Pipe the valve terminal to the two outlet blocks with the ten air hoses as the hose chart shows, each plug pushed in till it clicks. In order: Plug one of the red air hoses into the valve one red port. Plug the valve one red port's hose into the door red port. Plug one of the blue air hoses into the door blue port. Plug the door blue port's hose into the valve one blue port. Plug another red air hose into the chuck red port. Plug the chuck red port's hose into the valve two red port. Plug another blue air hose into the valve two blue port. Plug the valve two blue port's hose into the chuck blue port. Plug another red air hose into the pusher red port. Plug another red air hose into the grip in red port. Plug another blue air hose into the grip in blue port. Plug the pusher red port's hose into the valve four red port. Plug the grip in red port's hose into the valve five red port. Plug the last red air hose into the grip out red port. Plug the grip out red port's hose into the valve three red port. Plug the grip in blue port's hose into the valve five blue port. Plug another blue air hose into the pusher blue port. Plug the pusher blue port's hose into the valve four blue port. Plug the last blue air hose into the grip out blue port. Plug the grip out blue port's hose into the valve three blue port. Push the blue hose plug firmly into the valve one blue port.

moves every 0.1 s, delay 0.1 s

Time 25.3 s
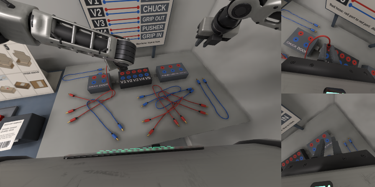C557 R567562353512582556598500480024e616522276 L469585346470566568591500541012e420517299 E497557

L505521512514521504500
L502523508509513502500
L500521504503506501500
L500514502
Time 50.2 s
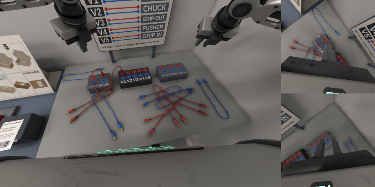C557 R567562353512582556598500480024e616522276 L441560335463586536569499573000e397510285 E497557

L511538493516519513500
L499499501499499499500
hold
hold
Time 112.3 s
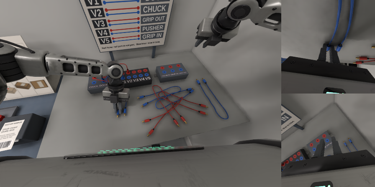C557 R567563353512582556598500480024e616523276 L470616291496589454600500490012e409540295 E497557

L500494500e500493501
L500483500501500500500
L501472502507499499500
L501465505516497499500
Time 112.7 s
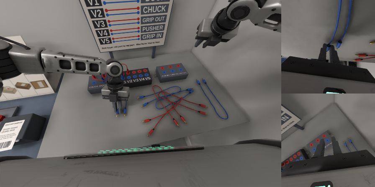C557 R567563353512582556598500480024e616523276 L470607292497592461600500492012e407535294 E497557

L502464510522495499500
L505466517525495499500
L507472525526495499500e497472497
L509481532526495499500
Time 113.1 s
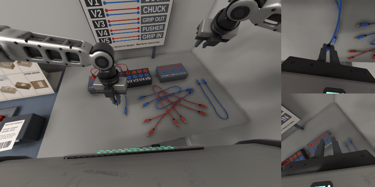C557 R567563353512582556598500480024e616523276 L472595299500600494600500498012e403522292 E497557

L511487535526495500500
L512488535527495501500
L511487535527495501500
L510487535527495502500
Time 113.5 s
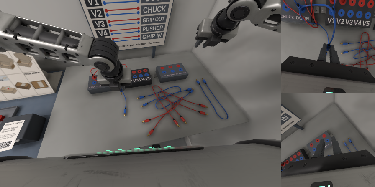C557 R567563353512582556598500480024e616523276 L477589315498594533600500506012e408517294 E497557

L509486535527495503500
L510485535527495503500
L509490536527495503500
L507498538527495503500
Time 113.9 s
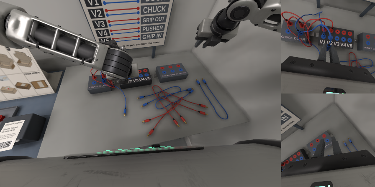C557 R567563353512582556598500480024e616523276 L481583330490573568599500514012e419516299 E497557

L503509534525496504500
L499521525522496504500
L497527516515497503500
L497526508507499502500e513519503
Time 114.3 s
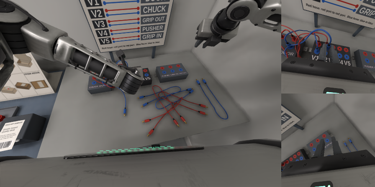C557 R567563353512582556598500480024e616523276 L481591342483548586598500520012e430526302 E497557

L498520503e507510502
L499511500
hold
hold
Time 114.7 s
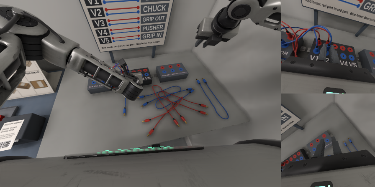C557 R567562353512582556598500480024e616523276 L481595343482546587598500520012e432528303 E497557

L500501500
hold
hold
L500501500
L500504499
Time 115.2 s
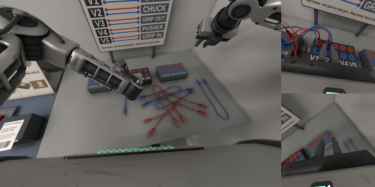C557 R567562353512582556598500480024e616523276 L481596343482546587598500520012e432528303 E497557

L500506499
L500506500
L500505500
L500505500
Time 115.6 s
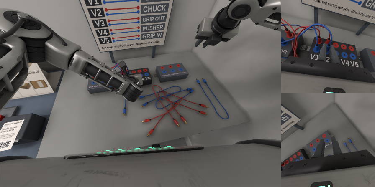C557 R567562353512582556598500480024e616523276 L481598343482546587598500520012e433530303 E497557

L499506500
L499506500
L500507499
L500507499
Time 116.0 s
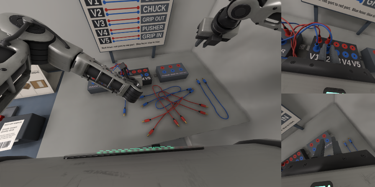C557 R567562353512582556598500480024e616523276 L481600343482545587598500520012e433532303 E497557

L500508499
L500509499
L500510499
L500511499
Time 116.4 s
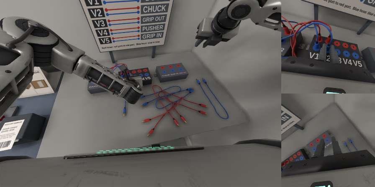C557 R567562353512582556598500480024e616523276 L481602343482544588598500520012e434534303 E497557

L500511498
L500513498
L500501500498500500500
hold
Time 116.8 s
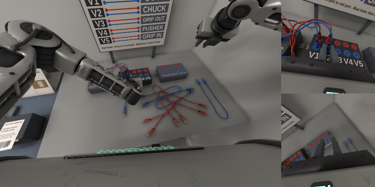C557 R567562353512582556598500480024e616523277 L481603343481543588598500521012e434534303 E497557

hold
hold
hold
hold
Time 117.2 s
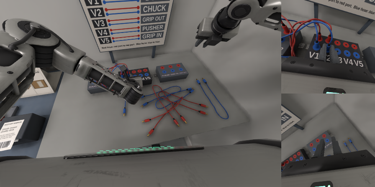C557 R567562353512582556598500480024e616523276 L481602343482545588598500520012e434534303 E497557

L500500498499501499500
L500498498
L500498498499500500500
hold
hold
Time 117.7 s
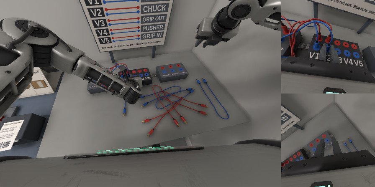C557 R567562353512582556598500480024e616523276 L481602343483546587598500520012e433533302 E497557

L500500499
hold
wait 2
L500500500
hold
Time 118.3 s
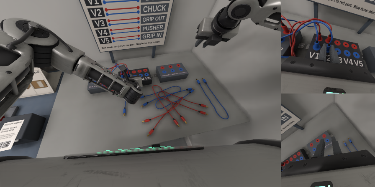C557 R567562353512582556598500480024e616523276 L481602343482546587598500520012e434533303 E497557

hold
hold
L500500500500500500514
L500500500500500500511
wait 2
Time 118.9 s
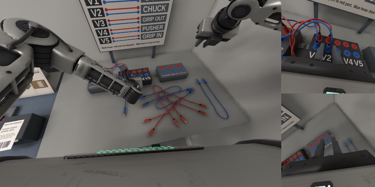C557 R567562353512582556598500480024e616523276 L481602343482546587598500520023e434533303 E497557

L500498497
L502490486
L505483474499500500500
L508480466496500499500
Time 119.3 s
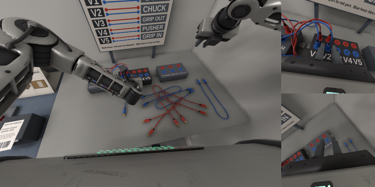C557 R567562353512582556598500480024e616523276 L481599339482546587598500520023e434532303 E497557

L509481463491501498500
L507486468482502497500
L505491473475503496500
L504493476472503495500
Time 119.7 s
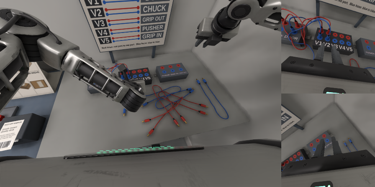C557 R567562353512582556598500480024e616523276 L485592324486563576598500518023e428527302 E497557

L503494477472503496500
L502495477472503496500
L501496476472503496500
L497499477471503496500
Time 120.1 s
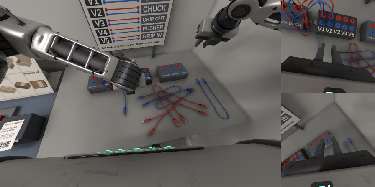C557 R567562353512582556598500480024e616523276 L486590313494590544599500513023e419523299 E497557

L494503477471503497500
L491505477472503497500
L490506478472503497500
L488506477472503498500
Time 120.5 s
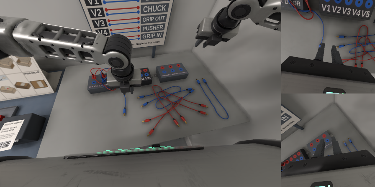C557 R567562353512582556598500480024e616523276 L482591302501600497600500508023e411528296 E497557

L488506478472503499500
L490512480472503499500e498518498
L493518484474503499500e504521500
L496520491482502499500e506518501
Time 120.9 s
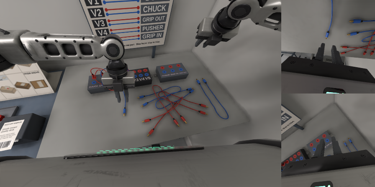C557 R567562353512582556598500480024e616523276 L478595294502592461600500504023e409536295 E497557

L499517497491501500500
L500510499
hold
hold
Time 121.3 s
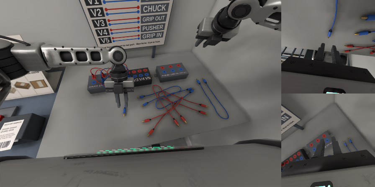C557 R567562353512582556598500480024e616523276 L478601292501586449600500502023e411539295 E497557

L500502500
L499511501502501500500
L498521501503502500500
L499525501
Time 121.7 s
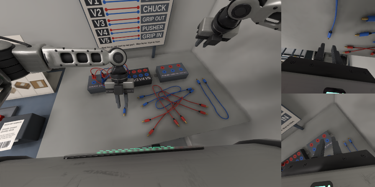C557 R567562353512582556598500480024e616523276 L477606293500588452600500501023e411541295 E497557

L500523501502500500500
L500517501
L500512501
L500508501
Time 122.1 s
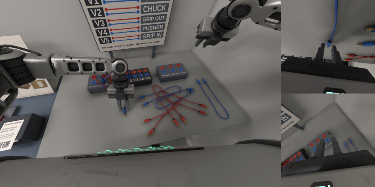C557 R567562353512582556598500480024e616523276 L477613293500588453600500501023e412545295 E497557

L500504500
L500502500
hold
hold
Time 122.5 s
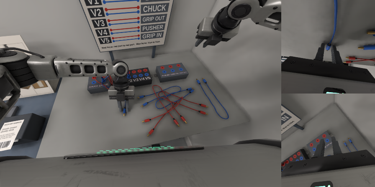C557 R567562353512582556598500480024e616523276 L477615293500588453600500501023e412546295 E497557

hold
L500499500500500500477
hold
hold
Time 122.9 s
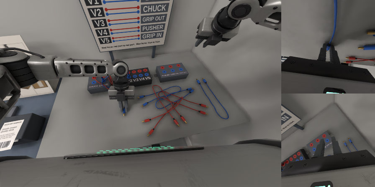C557 R567562353512582556598500480024e616523276 L477615293500588453600500501012e412546295 E497557

hold
L500493500
L500481500
L499468501502499500500e493480501
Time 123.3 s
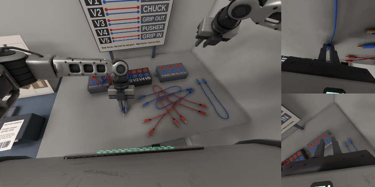C557 R567562353512582556598500480024e616523276 L477611293500588453600500501012e411544295 E497557

L497458503505498500500e489472500
L488457509510497500500
L473464517515496501500
L462475524520496501500
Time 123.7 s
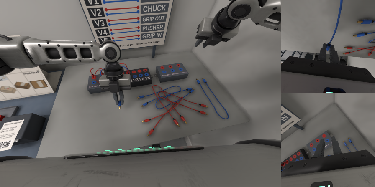C557 R567562353512582556598500480024e616523276 L471594297502595468600500505012e402532292 E497557

L458485528525496502500
L460489528528496503500
L465489527529496504500
L468490526529497504500
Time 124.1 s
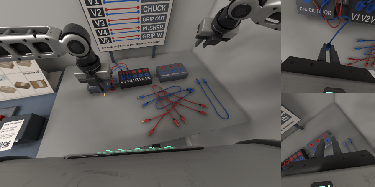C557 R567562353512582556598500480024e616523276 L454588310499600508599500511012e387526279 E497557

L470490524529497504500
L471490523530497504500e481500473
L472490522530497505500e482503474
Re500499500 L474494523529497505500e486509477
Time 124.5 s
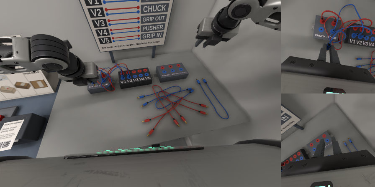C557 R567562353512582556598500480024e616523276 L441583320492586550599500516012e378526267 E497557

Re500498500 L476501525529498505500e490515482
L480510524529498505500e495519489
L486518521528498505500e501526498
L492523515523499505500e505526505
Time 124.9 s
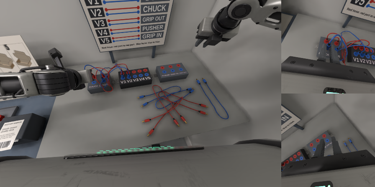C557 R567562353512582556598500480024e616522276 L432589330483553583598500520012e376535262 E497557

L497524509512500503500
L500520505504500501500
L500512502
L500505501
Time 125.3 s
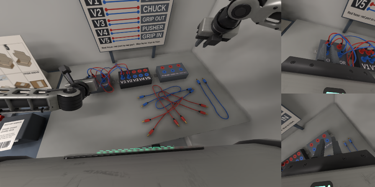C557 R567562353512582556598500480024e616522276 L431596332482547587598500520012e378540264 E497557

hold
L500500500
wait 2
L500501500
L500503500
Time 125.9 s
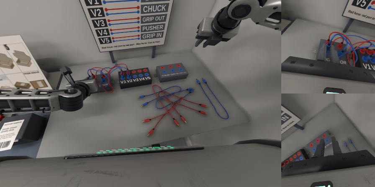C557 R567562353512582556598500480024e616522276 L431596332482547587598500520012e378540265 E497557

L500505500
L500506500
L500506500
L500506500
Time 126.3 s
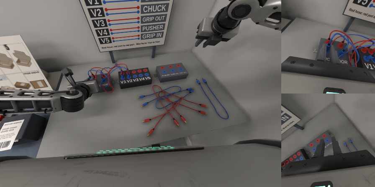C557 R567562353512582556598500480024e616522276 L431599332482547587598500520012e379542265 E497557

L500506500
L500506500
L499506499
L499507499
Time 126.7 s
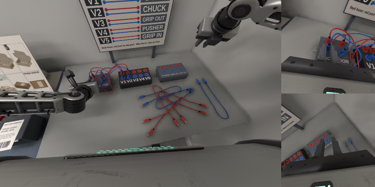C557 R567562353512582556598500480024e616522276 L431600333483546587598500519012e379543265 E497557

L499508499
L499508499
L499510499
L499511499
